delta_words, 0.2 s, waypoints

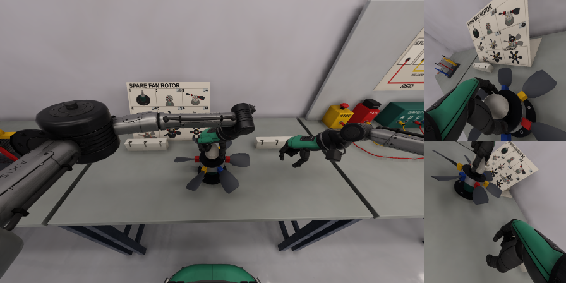R 299 434 350, 0 100 -1, -71 1 70, 20, tips 15 23 124, 16 71 126, 6 44 74, -10 40 66, -21 39 60. L 0 400 371, 0 100 0, 82 0 -58, 68, tips 15 -5 125, 24 -88 126, 6 -88 126, -10 -41 66, -21 -39 59. Base. Head 0 39. Camera 536, 0 69 73, 100 0 0

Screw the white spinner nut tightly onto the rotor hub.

R right 0t500500499i500500499m500500500r500500500l500500500 L right 0 tipaway 0 close 7t500496500i500503500m500505500r500500500l500500500 B500500500
